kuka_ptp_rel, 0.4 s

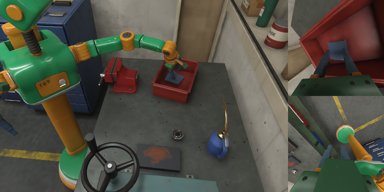R joints 129 68 -89 116 -52 110 -42, 261 -208 186, -2 14 -99, -98 -17 0, 30. L joints 109 69 -112 48 -107 85 -13, 331 572 74, -7 42 -90, 13 -89 -43, 42. Torso joints 741. Camera 876 -102 771, -54 44 -72, 64 77 0

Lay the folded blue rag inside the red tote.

R: PTP_REL {A1 -0.08, A2 0.00, A3 -0.05, A4 -0.13, A5 -0.10, A6 0.00, A7 -0.15}
L: PTP_REL {A1 -1.03, A2 -8.58, A3 3.72, A4 -28.41, A5 6.70, A6 4.90, A7 -14.46}
